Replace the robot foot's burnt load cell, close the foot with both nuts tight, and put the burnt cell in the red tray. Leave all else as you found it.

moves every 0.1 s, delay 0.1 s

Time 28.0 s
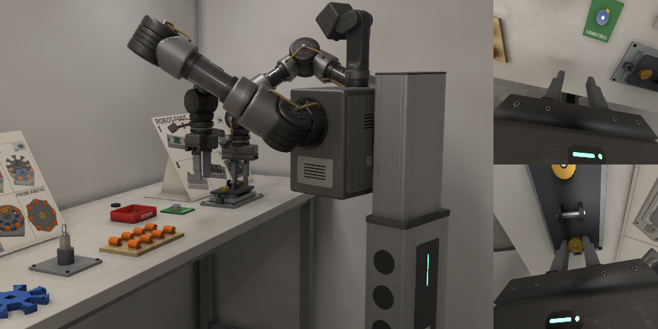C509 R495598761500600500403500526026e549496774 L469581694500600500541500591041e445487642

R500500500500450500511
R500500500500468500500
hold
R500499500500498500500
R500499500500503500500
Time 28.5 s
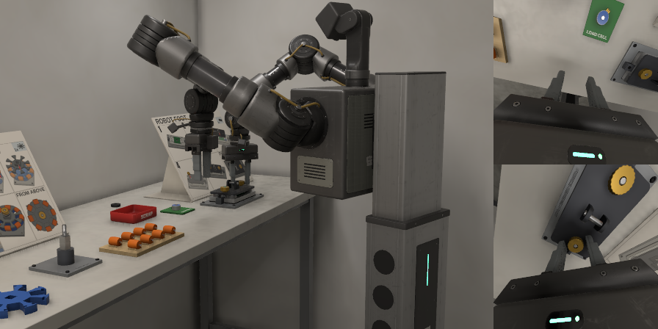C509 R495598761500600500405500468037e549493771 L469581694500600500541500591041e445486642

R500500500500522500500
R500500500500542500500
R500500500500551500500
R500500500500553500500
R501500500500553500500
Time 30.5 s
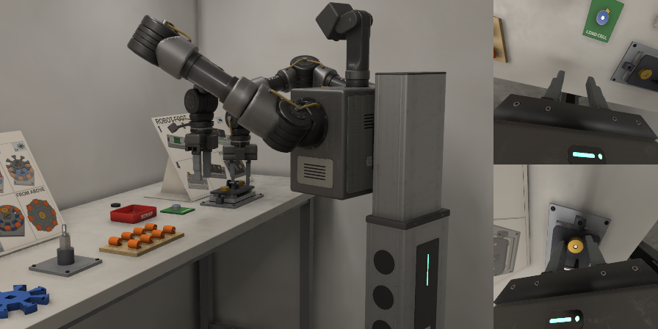C509 R495598761499600500600501491037e550509783 L469581694500600500541500591041e445487642

R500500500500552499500e500498499
R500499500500553500500e499497498
R500500500500553500500e500502501
R500500500499549500500e501497499
R501501500499531500500
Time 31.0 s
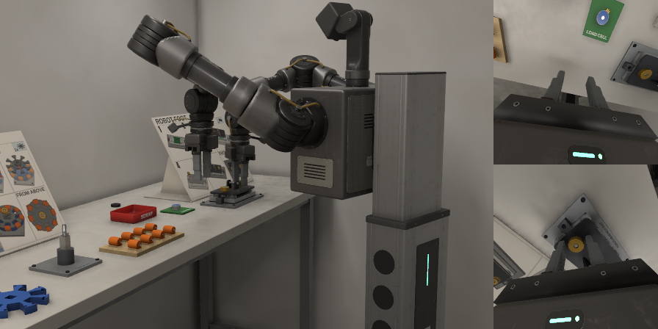C509 R495598761500600500549500413037e549509783 L469581694500600500541500591041e445486642

R501499500500512500500
hold
R500500500500500500463
hold
hold
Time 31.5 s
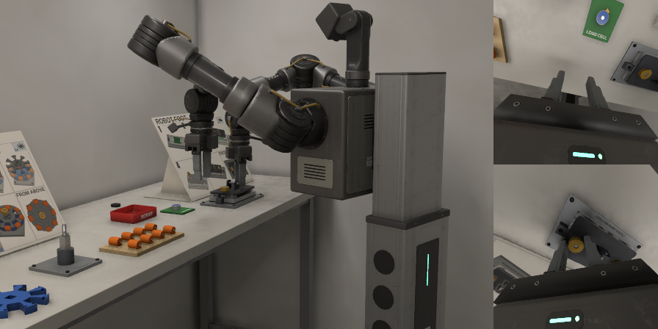C509 R495598761500600500531500405027e550508783 L469581694500600500541500591041e445487642

hold
R500500500500496500500
R500500500500478500500
R500500500500458500500e500488494
R500500500500449500500
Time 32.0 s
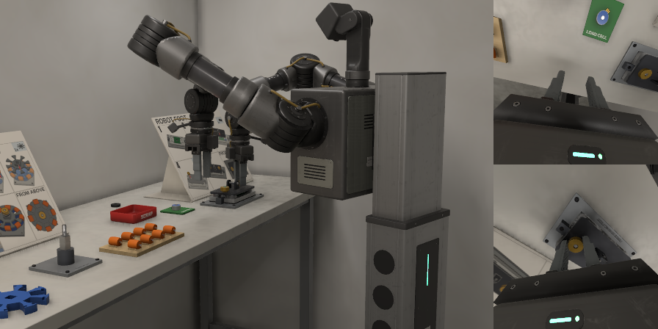C509 R495598761500600500551500414026e550507782 L469581694500600500541500591041e445487642

R500500500500447500500
R500500500500448500500
R500500500500447500500e500487491
R500500500500447501500
R500500500501447501500
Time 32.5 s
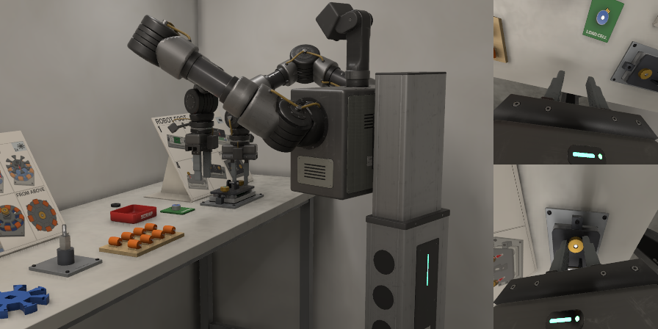C509 R495598761500600499600500495026e549501778 L469581694500600500541500591041e445487642

R500500500501448501500
R500500500500448500500
R500500500500448500500
R500500500500447500500e500495496
R500500500500447500500e500500501
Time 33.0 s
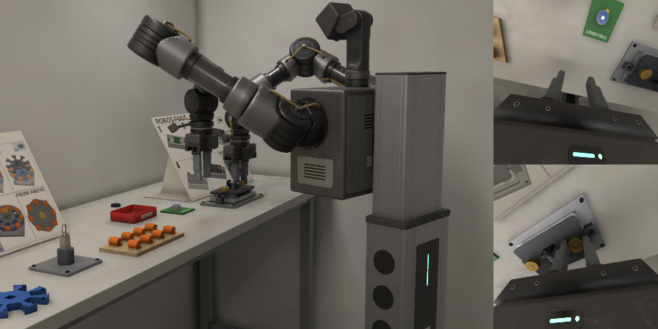C509 R495598761500600500560500580026e549495774 L469581694500600500541500591041e445487642

R500500500500448500500e501502503
R500500500500447500500
R500500500500448500500e501500501
R500500500500448500500
R500500500500447500500e501501502
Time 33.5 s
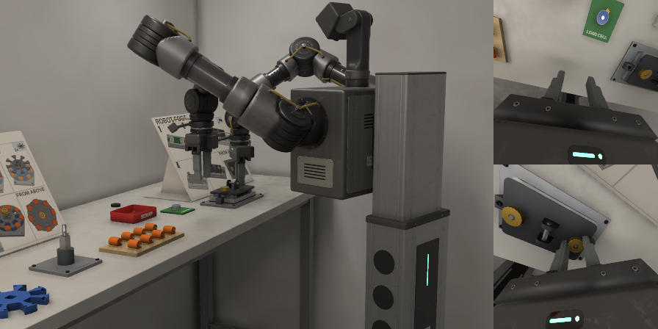C509 R495598761500600500468500595026e549495773 L469581694500600500541500591041e445486642

R500500500500446500500e501503504
R500500500500448500500
R500500500500448500500e501498499
R500500500500448500500
R500500500499448500500e501501502
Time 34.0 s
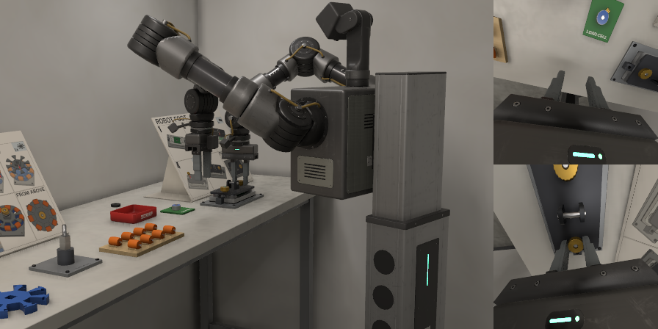C509 R495598761500600500403500525026e549495773 L469581694500600500541500591041e445487642

R500500500500451500500
R500500501500468500500
hold
hold
hold
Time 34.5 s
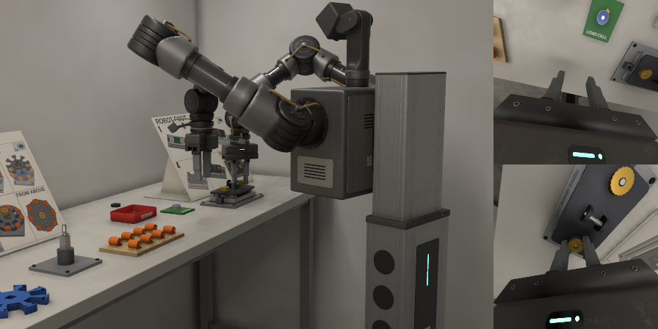C509 R495598761500600500405500469026e549494772 L469581694500600500541500591041e445487642

R500500500500500500511
hold
hold
hold
R500500500500504500500
R500500500500522500500
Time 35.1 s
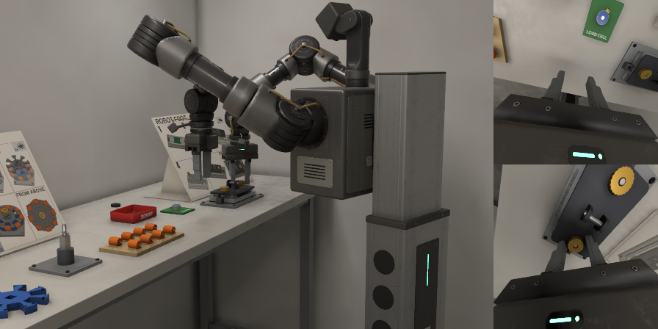C509 R495598761500600500405500469037e549494772 L469581694500600500541500591041e445486642

R500500500500541500500
R500500500500551500500
R501500500500552500500
R500500500500553500500
R500500500500552500500
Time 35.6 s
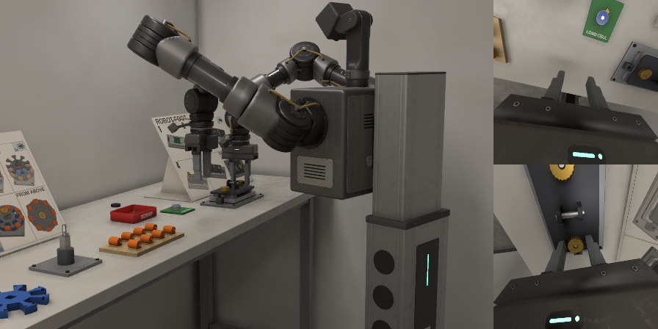C509 R495598761500600500411500547037e549499777 L469581694500600500541500591041e445486642

R500500500500553500500
R500500500500552500500
R500500500500552500500
R500500500500552500500
R500500500500553500500
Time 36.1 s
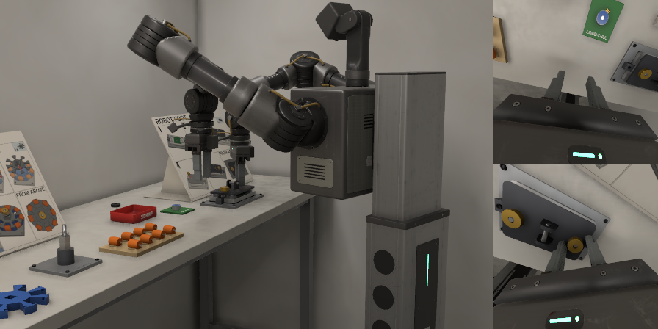C509 R495598761500600500489500599037e550506781 L469581694500600500541500591041e445486642

R500500500500553500500e500504502
R501500500500552500500e500500500
R501499499500552499500e499502500
R500500499500553500500e499500499
R500500500500552500500e500499499
